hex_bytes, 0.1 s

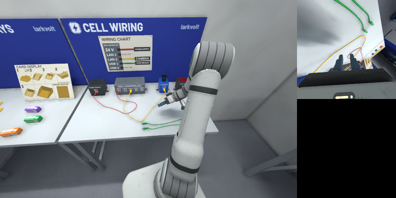R 89 566 548, -72 68 10, -55 -48 -68, 22. Base. Head -16 43. Camera 654, 0 68 73, 100 0 0

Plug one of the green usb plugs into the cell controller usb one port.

8558D886F7E88896B8C66800800800800800
